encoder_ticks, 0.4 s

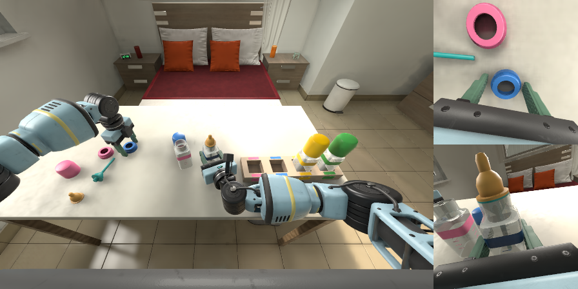R joints 83 22 -94 104 -30 -64 -86, 560 28 53, 91 37 -17, 37 -93 0, 51. L joints 100 41 -77 62 77 -84 99, 622 372 12, 0 0 -100, 98 -19 0, 68. Torso joints 386. Base. Head 0 49. Camera 200 0 506, 66 0 -75, 0 -100 0
2991,2297,974,3234,1712,1325,1068,51,3184,2517,1176,2757,2928,1088,3176,68,386,0,0,2048,2049,2601

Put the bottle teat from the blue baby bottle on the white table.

2991,2297,974,3234,1712,1325,1069,40,3237,2532,1204,2832,2938,1001,3229,69,386,0,0,2048,2049,2601
